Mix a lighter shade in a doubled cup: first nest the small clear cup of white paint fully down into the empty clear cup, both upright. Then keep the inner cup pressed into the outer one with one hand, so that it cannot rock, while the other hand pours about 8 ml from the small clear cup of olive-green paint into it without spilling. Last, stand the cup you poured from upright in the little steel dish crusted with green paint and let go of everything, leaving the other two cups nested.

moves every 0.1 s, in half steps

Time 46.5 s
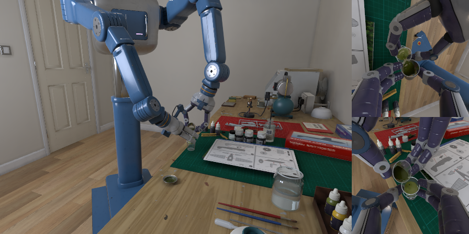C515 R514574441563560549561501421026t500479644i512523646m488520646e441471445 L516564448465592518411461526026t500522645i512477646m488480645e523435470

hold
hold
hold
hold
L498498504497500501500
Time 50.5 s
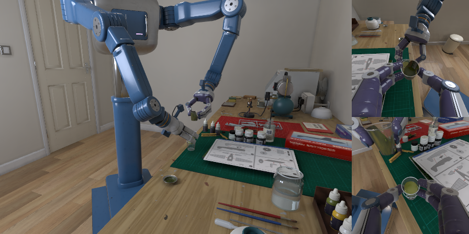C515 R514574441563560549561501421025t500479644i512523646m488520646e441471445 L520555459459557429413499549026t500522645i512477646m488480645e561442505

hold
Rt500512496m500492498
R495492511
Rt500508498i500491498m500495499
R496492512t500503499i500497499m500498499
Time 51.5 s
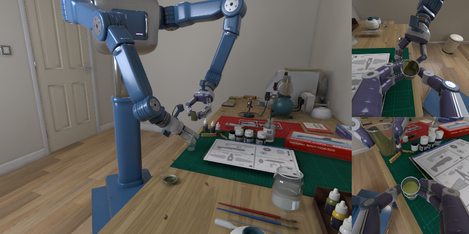C515 R514574441562560550561501421031t500476645i512525646m488523646e441471445 L520555459459557429413499549026t500522645i512477646m488480645e562442505

Rt500494500
Ri500503500
Ri500501500m500503500
Rt500495501i500504500m500505501
R494488508
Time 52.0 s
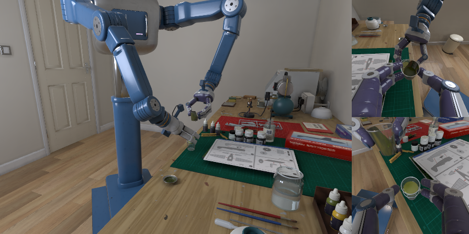C515 R514574441562560550561502421045t500468645i512531647m488530646e441471445 L520555459459557429413499549026t500522645i512477646m488480645e562442505

R491484504t500494500i500506500m500506500
R487478500i500504500m500504500
R481472497t500497500i500503500m500504500
R471464490501502498500m500502500
R461460485500504500500t500499500i500502500m500502500 L500498504
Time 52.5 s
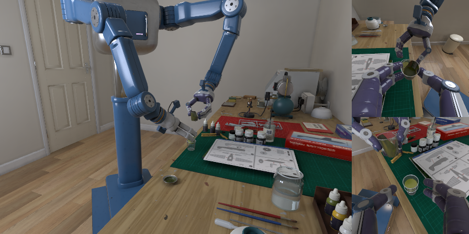C515 R509569437563560549560501420055t500463646i512535646m488536647e441465443 L520555459459557429413499549026t500522645i512477646m488480645e561442505

R449460477500506500500i500501500 L499498497
R439460470500508500500t500499500i500502500 L496500489
R427462459501510498500i500501500m500501500 L491500478
R420466455501512498500t500498500i500502500m500501500 L488498467500498500500
R411468451500516500500i500501500 L484498452
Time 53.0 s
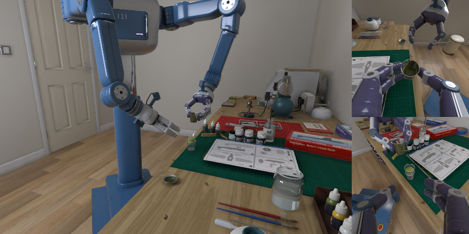C515 R492561426568561542552501415058t500462646i512537646m488537647e434451435 L518555452460557429413499549026t500522645i512477646m488480645e557442498

R406470451499516502500i500502500m500502500 L479498440
R404472450499516502500i500501500 L474498431498498499500
R401472448499518502500t500499500i500502500m500502500 L472498421498496499500
R403472449499518502500 L472502421500496500500
R403472447499518502500t500498500m500502500 L473504419500496500500
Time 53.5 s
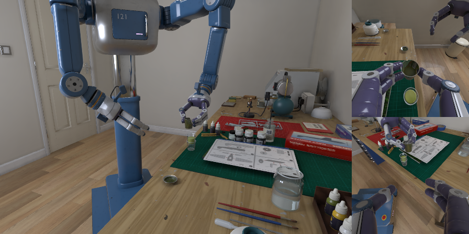C515 R467554412573562530538501407061t500460645i512539646m488539646e416441425 L512556432461557428412499547026t500522645i512477646m488480645e540440480

R409474450499516502500i500501500 L471506419
R417476456499516502500i500501500 L471510419498496499500
R431480463499512502500 L471514419
R445484472499510502500 L471518419500496500500
R461490480500508500500 L473520419500494500500
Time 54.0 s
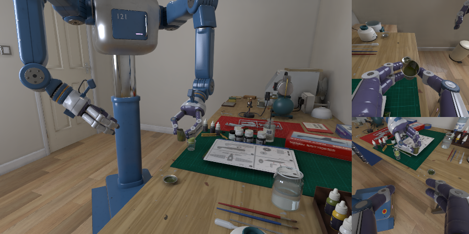C515 R450549402575562521526501404063t500459645i512540646m488540646e396436421 L505559410463557427411499545026t500522645i512477646m488480645e522444469

R475492487 L473522424
R487496496 L473522428500496500500
R495496502499500502500 L474522436
R498498504 L476518445
L481514457500496500500
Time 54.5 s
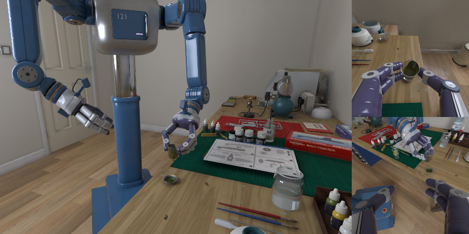C515 R447548400575563520525501403063t500459645i512540646m488540646e393435420 L498565392464557426410499543026t500522645i512477646m488480645e512454466

L484510470
L488508480
L489506490
L493504496
L493498501
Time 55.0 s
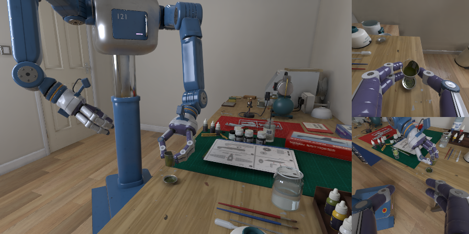C515 R447548400575563520525501403063t500459645i512540646m488540646e393435420 L497568386466557426409499541026t500522645i512477646m488480645e509459465

hold
hold
hold
hold
hold
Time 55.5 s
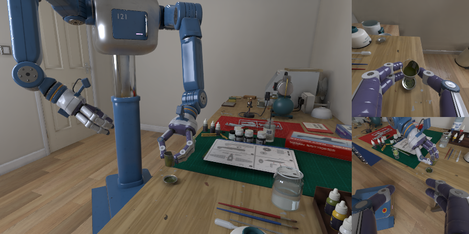C515 R447548400575562520525501403063t500459645i512540646m488540646e393435420 L496568386466557426409499541026t500522645i512477646m488480645e508459465

L495496506
hold
hold
L494502508499502497500
L494508508501502494500
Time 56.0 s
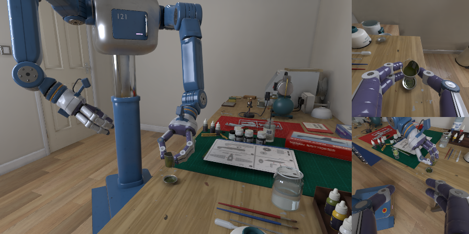C515 R447548400575562520525501403063t500459645i512540646m488540646e393435420 L496568386466558426409500541026t500522645i512477646m488480645e508459465

L491520509503500490500
L489526508503500486500
L488532510503500486500
L488530510504500488500
L490524511502500492500
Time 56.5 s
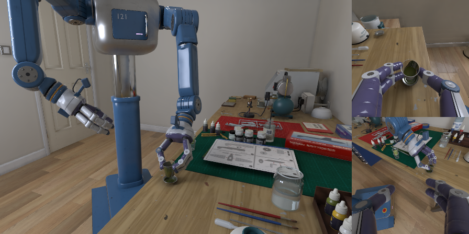C515 R447548400575562520525501403063t500459645i512540646m488540646e393435420 L496577387473563427409509541026t500522645i512477646m488480645e506464466

L493518510
L493512510
L493508510
L493502510
hold
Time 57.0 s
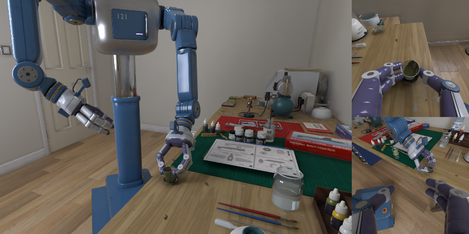C515 R447548400575562520525501403063t500459645i512540646m488540646e393435420 L496581387474563427410510541026t500522645i512477646m488480645e505469467

hold
hold
hold
Lt500492497i500507498m500504499
Lt500497500i500503500m500501500
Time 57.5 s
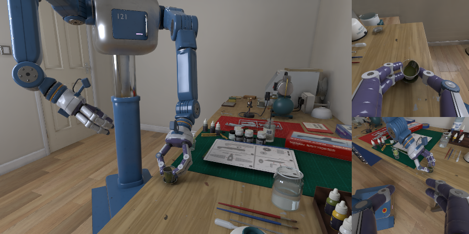C515 R447548400575562520525501403063t500459645i512540646m488540646e393435420 L496581387474564427410510541026t500521644i512476646m488480645e505469467

Lt500501500i500499500m500499500
Lt500502500i500498500m500498500
hold
L492496507
Lt500504500i500497500m500496500
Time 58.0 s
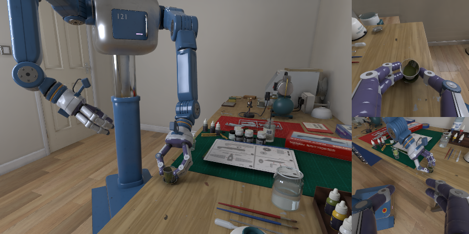C515 R448549400575562520525501403063t500459645i512540646m488540646e393435420 L496581387474564427410510541031t500524645i512474646m488478646e505469467

hold
Lt500504500i500498500
Lm500497501
Lt500507501i500495500m500493501
Lm500493501
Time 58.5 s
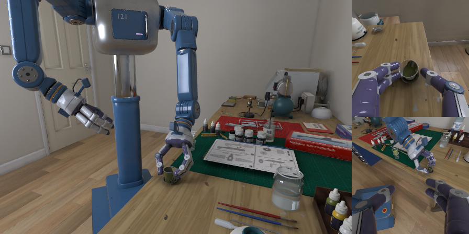C515 R447548400575562520525501403063t500459645i512540646m488540646e393435420 L496581387474564427410510541044t500531645i512470647m488471646e505469467

hold
Lm500497500
L493492510t500504500i500496500m500495500
L493490510m500496500
L493486510
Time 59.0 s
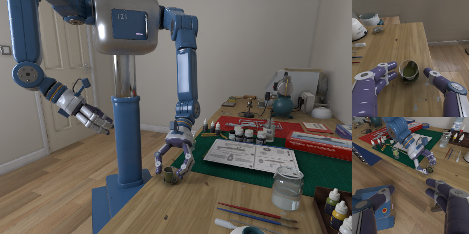C515 R447548400575562520525501403063t500459645i512540646m488540646e393435420 L496581387474564427410510541055t500537646i512465647m488464647e505469467

L494476513t500502500i500498500
L497462514m500499500
L500448518m500499500
L501440525501502503500t500502500i500498500m500498500
L507432535504500506500m500498500
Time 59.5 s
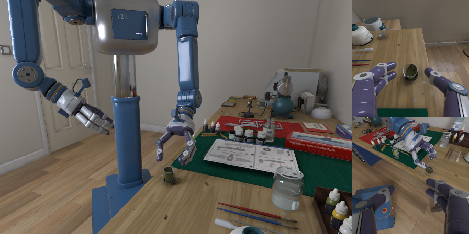C515 R447548400575562520525501403063t500459645i512540646m488540646e393435420 L497570390474564428410510541059t500538646i512463646m488463647e506457465

L512428542504500509500t500503500i500497500m500497500
L515428546505500512500
L514436547505500512500t500502500i500498500m500498500
L512450539504500511500
L505468525503502508500i500499500m500499500
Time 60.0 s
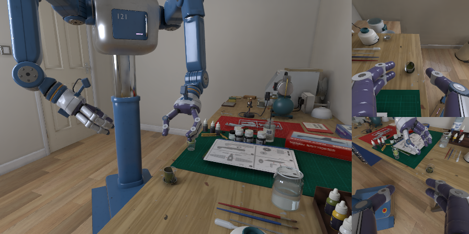C515 R448548400575562520525501403063t500459645i512540646m488540646e393435420 L502555400469564430409501541064t500541646i512460646m488460647e510439465

L500482513
hold
L495498506
hold
hold
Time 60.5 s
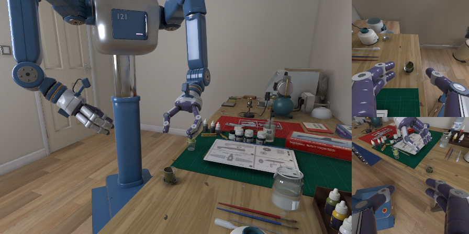C515 R447548400575562520525501403063t500459645i512540646m488540646e393435420 L502554401468565430409500541064t500541646i512460646m488460647e511437466

hold
hold
hold
hold
hold
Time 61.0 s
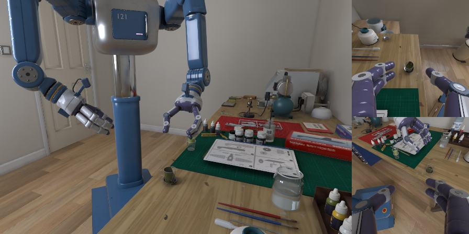C515 R447548400575562520525501403063t500459645i512540646m488540646e393435420 L502554401468565431409500541064t500541646i512460646m488460647e511437466

hold
hold
hold
hold
hold
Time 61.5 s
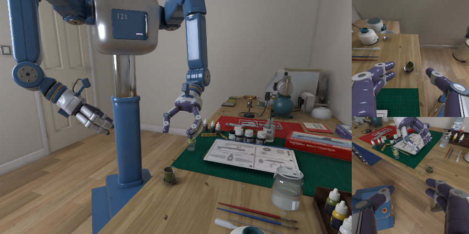C515 R447548400575562520525501403063t500459645i512540646m488540646e393435420 L502554401468565431409500541064t500541646i512460646m488460647e511437466

done
